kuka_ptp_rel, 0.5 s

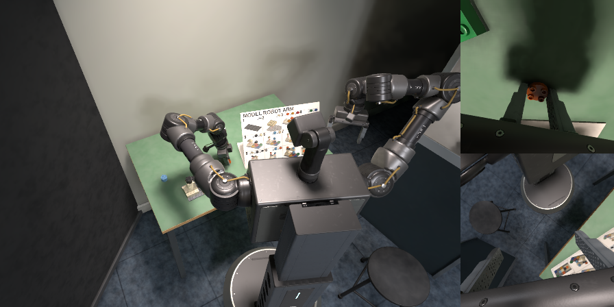R joints 144 42 -88 136 -72 66 -143, 266 -216 1170, -21 6 -98, 30 95 0, 110. L joints 90 32 -117 93 -51 7 54, 530 205 757, -3 -24 -97, 99 -12 0, 30. Torso joints 673. Base. Camera -503 311 2022, 65 -8 -76, -10 -99 1

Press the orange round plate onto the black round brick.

R: PTP_REL {A1 -0.01, A2 -0.01, A3 -0.02, A4 -0.02, A5 -0.03, A6 -0.02, A7 -0.05}
L: PTP_REL {A1 -0.12, A2 -0.43, A3 -0.20, A4 -0.29, A5 -0.27, A6 -0.36, A7 0.07}
L: GRIP(45.1)
